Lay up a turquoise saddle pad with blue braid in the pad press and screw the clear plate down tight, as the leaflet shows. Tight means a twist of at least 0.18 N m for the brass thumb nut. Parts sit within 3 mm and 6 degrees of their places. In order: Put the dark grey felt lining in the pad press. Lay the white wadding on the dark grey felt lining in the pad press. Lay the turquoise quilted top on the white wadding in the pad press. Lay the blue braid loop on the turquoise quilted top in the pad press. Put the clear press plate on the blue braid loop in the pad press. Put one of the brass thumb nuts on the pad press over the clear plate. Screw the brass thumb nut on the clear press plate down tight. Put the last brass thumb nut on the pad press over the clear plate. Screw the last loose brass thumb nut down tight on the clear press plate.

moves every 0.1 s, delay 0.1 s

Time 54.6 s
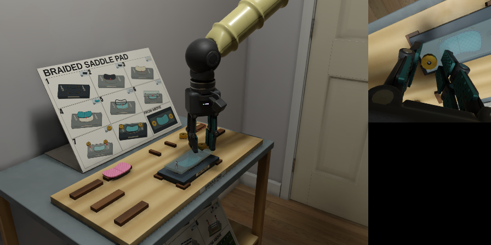C522 R511597450500600500406500465035e602475494

R500500499501449500500
R500499499500449499500e501500501
R500499499500450499500
R500500500500449499500
R500500500500458500500
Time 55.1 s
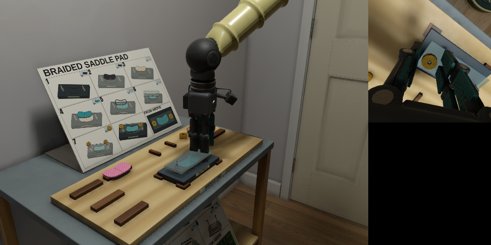C522 R511597450500600500465500406035e601474494

R500499499500478500500
R500499499
hold
hold
R500500499500504500465
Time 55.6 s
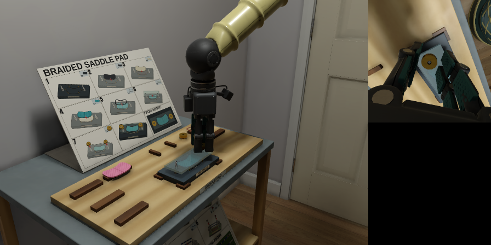C522 R511597450500600500512500401035e601473494

R500500499500510500500
R500500500500525500500
R500499499500541500500e502503501
R500499499500550501500
R500499499500551501500
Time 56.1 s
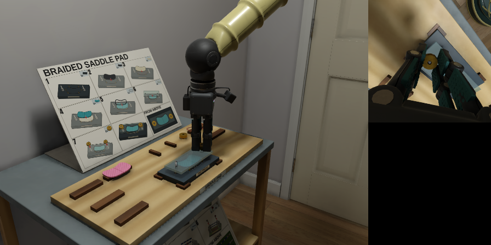C522 R511597450500600500476500403021e601474494

R500499499500551500500
R500499499500551500500
R500499499500551501500e503503501
R500499499500551501500
R500499499500551501500
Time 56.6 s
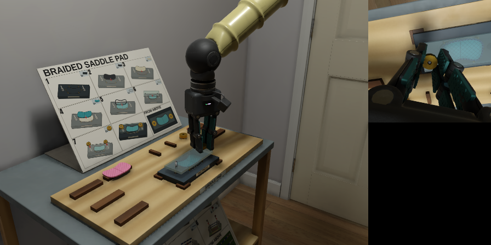C522 R511597450500600500407500464021e601474494

R500499499500551501500
R500499499500551501500
R500499499500551501500e503504501
R500499499500551501500
R500499499500551501500
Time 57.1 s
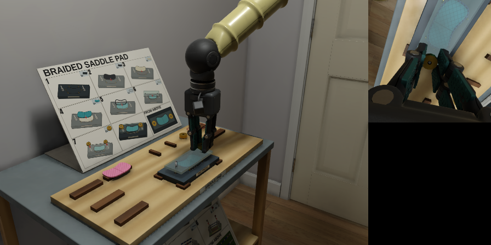C522 R511597450500600500411500546021e601475494

R500499499500551501500
R500499499500551501500
R500499499500551501500e503504501
R500499499501551501500
R500499499501551501500
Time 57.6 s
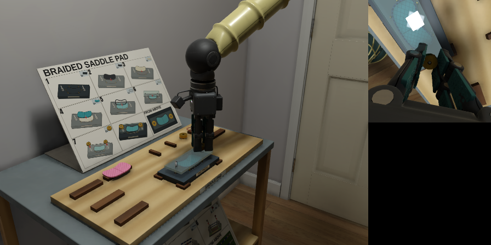C522 R511597450500600500496500600021e602476495

R500499499500551500500
R500499499500552500500
R500499499500551501500e503505501
R500499499500551501500
R500499499500551501500
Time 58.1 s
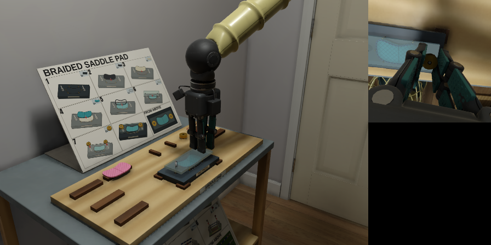C522 R511597450500600500579500561021e603477495

R500499499500551500500
R500499499500551501500
R500499499500551501500
R500499499500551501500e503504501
R500499499500542501500
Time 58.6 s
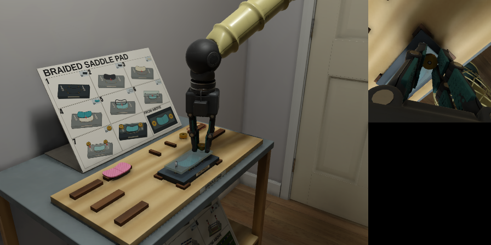C522 R511597450500600500596500472021e603477495

R500499499500522500500
hold
hold
R500499499500496500514
R500499499500490500500
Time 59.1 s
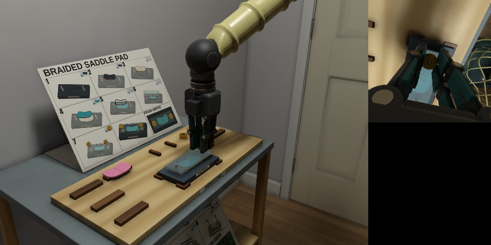C522 R511597450500600500578500438021e603478495

R500499499500474500500
R500500500500458500500
R500500500500451500500
R500500500500449499500
R500500499500449499500e501500501
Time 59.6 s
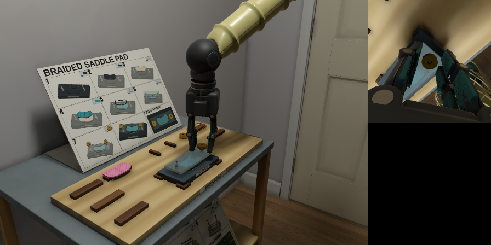C522 R511597450500600500598500479035e603477495

R500500499500449500500
R501500500500449500500
R500499500500449500500
R499499499500449499500
R500499499500449499500
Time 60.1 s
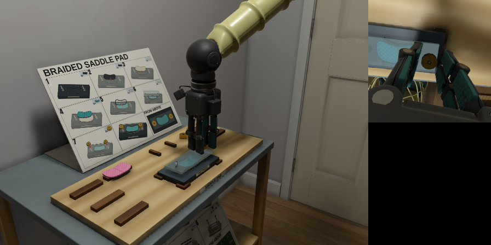C522 R511598450500600500574500567035e603477495

R500499500500449500500e501500500
R500499500500450500500
R500500499500449500500
R499500499500448500500
R500499499500449500500e499500499
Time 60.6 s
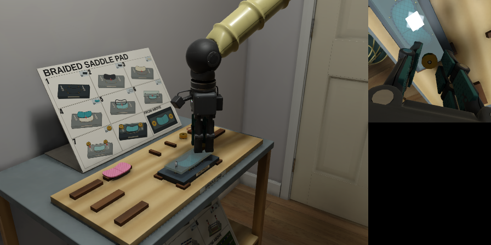C522 R511597450500600500479500598035e602476495

R500499500500450499500
R500500500500450499500
R500500499500449500500e500501500
R500500499500448500500
R501500500500449500500
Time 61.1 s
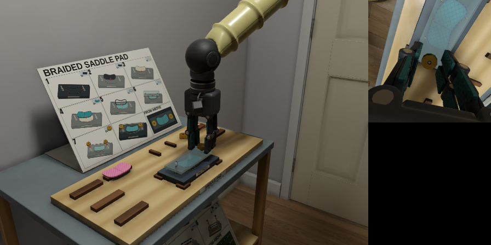C522 R511597450500600500408500540035e602475494

R500500500500449500500
R500499499501449499500
R500499499501449499500e499500500
R499499499500450500500
R500500500500449500500
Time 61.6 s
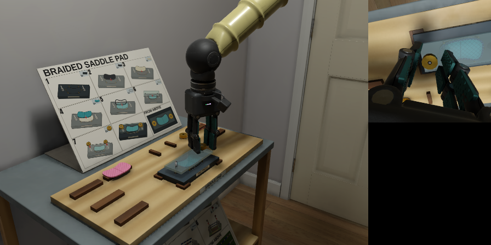C522 R511597450500600501414500448035e601474494

R500500500500448499500
R500500499500449499500
R499499499500450500500
R500499500500459500500
R500500500500478500500e501502501
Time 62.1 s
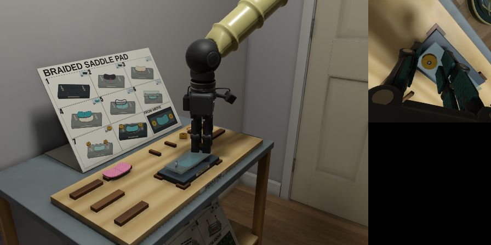C522 R511597450500600500492500400035e601473494

hold
hold
hold
R500499499500504500465
R500499499500510500500
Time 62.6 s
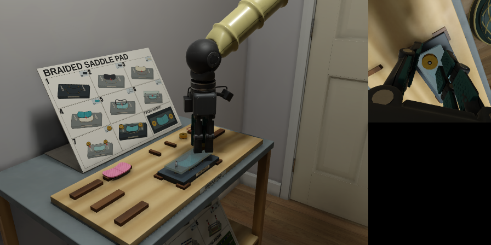C522 R511598450500600500511500401035e601474494

R500499499500525500500
R500500499500542500500
R500500499500550500500
R500500499500551500500e502503501
R500500499500551500500
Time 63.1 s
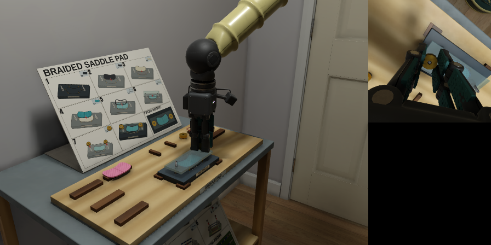C522 R511597450500600500457500410021e601474494

R500500499500551500500
R500500499500550500500
R500500499500551501500e503503501
R500500499501551501500
R500500499500551501500
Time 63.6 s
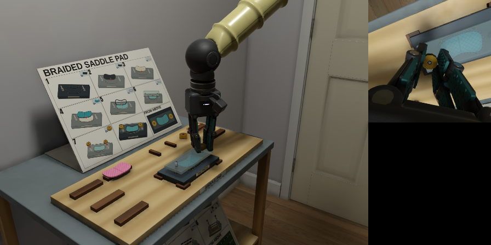C522 R511597450500600500402500482021e601475494

R500500499500551500500
R500500499500552500500e503504502
R500500499500551501500
R500500499500551501500
R500500499500551501500
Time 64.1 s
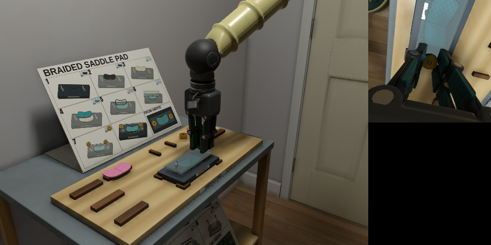C522 R511598450500600500422500563021e602476495

R500500499500551501500
R500500499500551501500
R500500499500551501500
R500500499500550500500e501504501
R500500499500550500500
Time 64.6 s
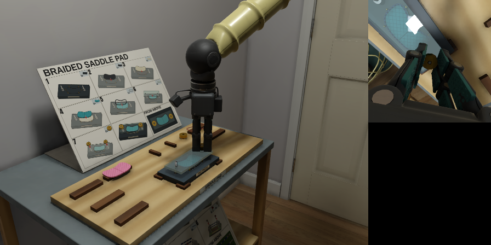C522 R511598450500600500506500600021e602476495

R500500500500552501500
R500500500500551501500
R500500500500551500500
R500500500500551500500
R500500499500551501500e503504501
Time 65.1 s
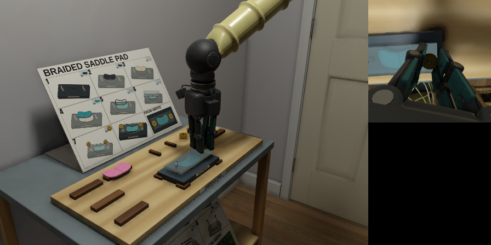C522 R511598450500600500589500545021e602477495

R500500499500551501500
R500500500500551501500
R500500500500551500500
R500500500500542500500
R500500499500521500500
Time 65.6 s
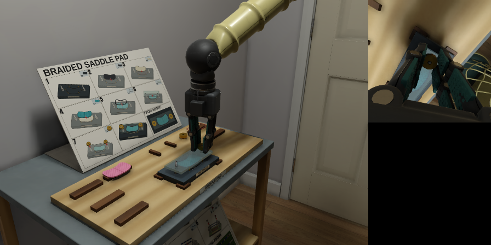C522 R511598450500600500588500453021e603478495

R500500499500506500500
hold
hold
R500500500500497500514
R500500500500490500500e502503501
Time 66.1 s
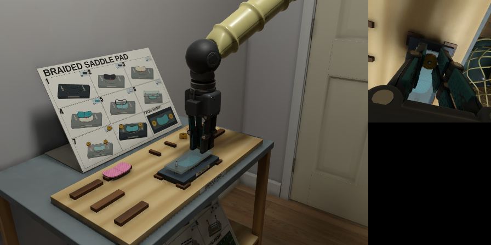C522 R511598450500600500578500437021e603478495

R500500499500474500500
R500499499500458500500
R499499499501450500500
R500499499501449500500
R500500500500449499500e500500500
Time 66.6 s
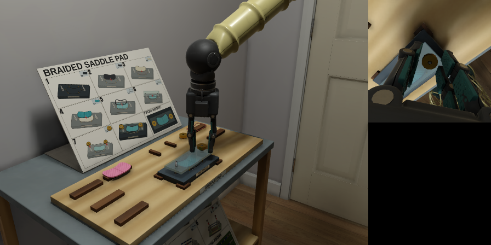C522 R511598450500600501600500497035e603477495

R500500500500449499500
R500500500500449500500
R500499499500449500500
R500499499500449499500
R499499500500449499500
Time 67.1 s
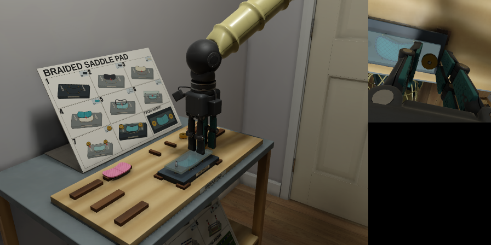C522 R511598450500600500560500580035e603477495

R499500500500449500500e500500500
R500500499500449500500
R501499499500449500500
R500499499500449499500e502500501
R500500499500449499500
